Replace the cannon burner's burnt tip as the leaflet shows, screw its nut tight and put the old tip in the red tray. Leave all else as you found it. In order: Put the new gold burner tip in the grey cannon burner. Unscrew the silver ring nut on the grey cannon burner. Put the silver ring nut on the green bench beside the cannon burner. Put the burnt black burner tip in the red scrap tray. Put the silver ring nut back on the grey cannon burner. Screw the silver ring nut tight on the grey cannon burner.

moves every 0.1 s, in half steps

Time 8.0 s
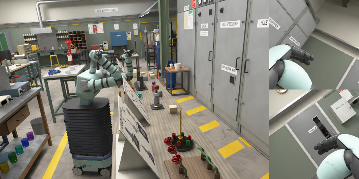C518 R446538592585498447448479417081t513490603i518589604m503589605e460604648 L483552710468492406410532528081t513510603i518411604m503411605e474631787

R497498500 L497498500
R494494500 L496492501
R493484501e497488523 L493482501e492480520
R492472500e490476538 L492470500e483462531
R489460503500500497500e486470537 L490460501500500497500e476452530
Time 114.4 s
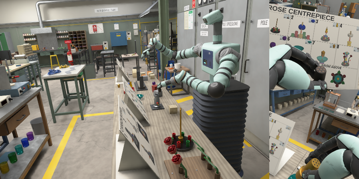C518 R523571687507586450401500487010t512527605i519549606m505550605e599575738 L542610593460558571588500548012t513474604i520450605m505449605e614593508

L545496376501470501500e600502445
L544496377500468500500e610518460
R501496499500498500500 L542496378500466500500e617530479
R503500492501490501500 L542496378500464500500e617528490
R506506483504480501500 L542498378500462500500e610522497
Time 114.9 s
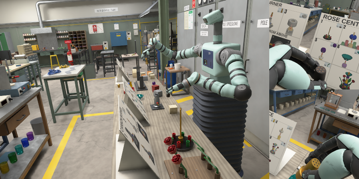C518 R523571686508587451401500484010t512527605i519549606m505550605e598575737 L553609559441557557569499572012t513474604i520450605m505449605e645596497

R507512465508464503500 L542498384499464501500e599522509
R509518449510448504500 L537498395499466501500
R510524439510436507500 L527500422499474499500
R510528434510430510500 L516498453499482499500
R513530428510430510500 L508498477
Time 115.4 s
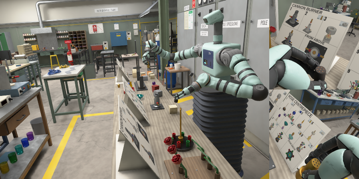C518 R526578672525591468422498437010t512527605i519549606m505550605e589577727 L560609535429558540548500588012t513474604i520450605m505449605e664597497

R514530424507430510500e456512431
R517532421506430511500
R520536415504430513500 L503496500
R520540407501430513500
R521544400500432511500
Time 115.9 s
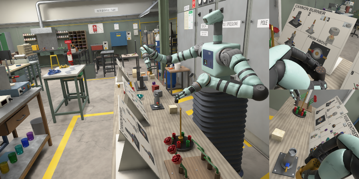C518 R530589650528595491480497402010t512527605i519549606m505550605e578580707 L561609534428558539547500588012t513474604i520450605m505449605e664597497

R524548391500436511500
R525552384499440510500e483512387
R524556385499452507500e494514384
R525558395499466504500
R517560435499482504500
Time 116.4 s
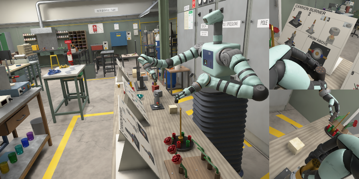C518 R535606619523597504531496405010t512527605i519548606m505550605e574582677 L560609533428558539547500588012t513474604i520450605m505449605e664597497

R508562477
R503548500
R503528506
R501512504
R501500501
